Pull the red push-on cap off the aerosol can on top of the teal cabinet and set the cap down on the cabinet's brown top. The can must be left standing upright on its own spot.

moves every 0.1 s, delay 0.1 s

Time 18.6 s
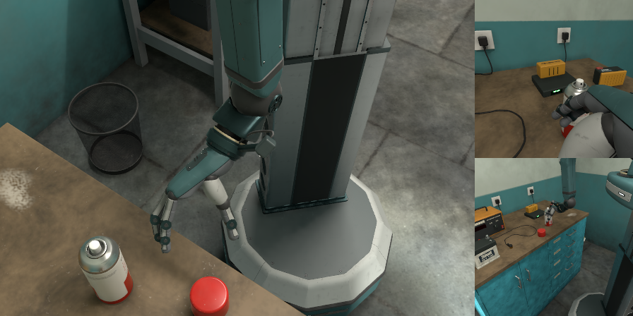C554 R485679340511578438402500482088t515495625i522599626m504599625e506552379

hold
hold
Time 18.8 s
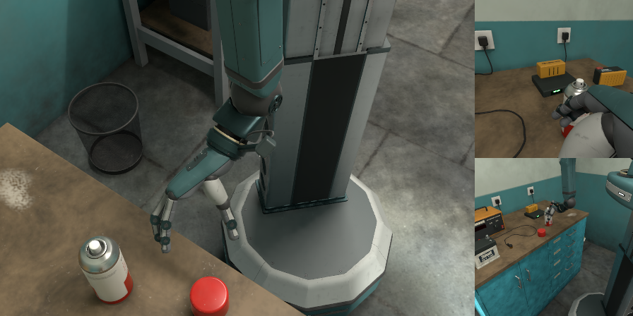C554 R485679340511578438402500482088t515495625i522599626m504599625e506552379

hold
hold
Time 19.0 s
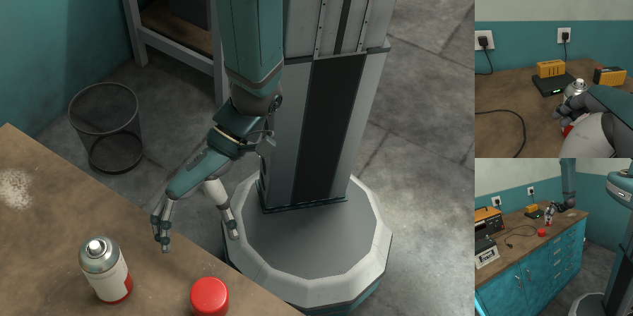C554 R485679340511578438402500482088t515495625i522599626m504599625e506552379

done
